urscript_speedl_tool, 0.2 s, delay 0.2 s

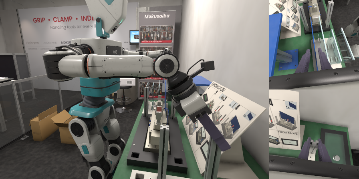R 237 236 346, 61 78 -12, -18 0 -98, 25. L 239 210 1069, -12 79 -60, -98 0 19, 30. Base. Camera 1223, 0 25 97, 100 0 0

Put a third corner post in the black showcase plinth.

speedl(in_tool([0.035, 0.002, -0.044, 0.00, 0.00, 0.00]), a=5) # right
rq_move(253) # right
speedl(in_tool([0.000, 0.000, 0.000, 0.00, 0.00, 0.00]), a=5) # left
rq_move(196) # left
set_base([0.000, 0.000, 0.00])
